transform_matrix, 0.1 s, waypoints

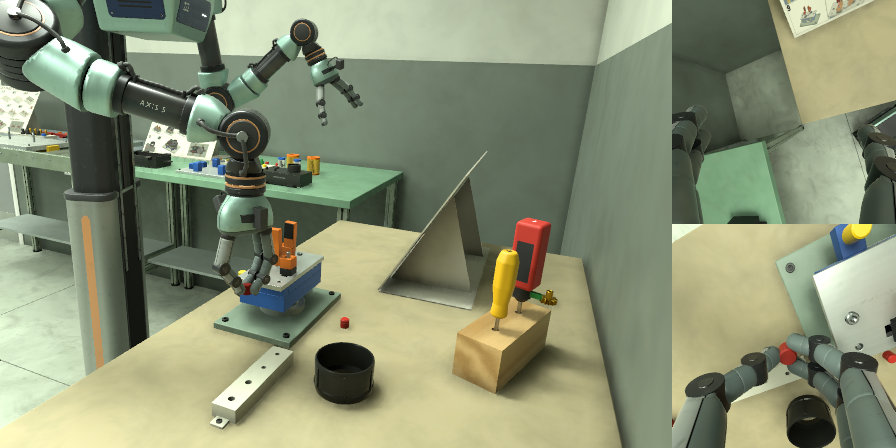R 321 -469 108, -1 0 -100, 69 72 -1, 4, tips 0 -11 144, 12 10 147, -12 10 146. L 462 258 340, 47 0 -88, -62 -71 -33, 126, tips 0 75 145, 12 -74 147, -12 -74 147. Base. Camera 453 -1171 418, 1 96 -28, 100 1 5
right matrix: -0.723 0.690 -0.008 0.321 0.690 0.723 -0.003 -0.469 0.004 -0.007 -1.000 0.108; gripper: 0.004; thumb: 0.000 -0.011 0.144; index: 0.012 0.010 0.147; middle: -0.012 0.010 0.146
left matrix: 0.627 -0.621 0.470 0.462 -0.704 -0.710 0.000 0.258 0.334 -0.331 -0.883 0.340; gripper: 0.126; thumb: 0.000 0.075 0.145; index: 0.012 -0.074 0.147; middle: -0.012 -0.074 0.147
base: 0.000 0.000 0.000

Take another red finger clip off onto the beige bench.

right matrix: -0.776 0.631 -0.008 0.283 0.631 0.776 -0.001 -0.483 0.005 -0.006 -1.000 0.067; gripper: 0.000; thumb: 0.000 0.001 0.139; index: 0.012 0.000 0.142; middle: -0.012 0.001 0.142
left matrix: 0.627 -0.621 0.470 0.462 -0.704 -0.711 -0.001 0.259 0.334 -0.330 -0.883 0.340
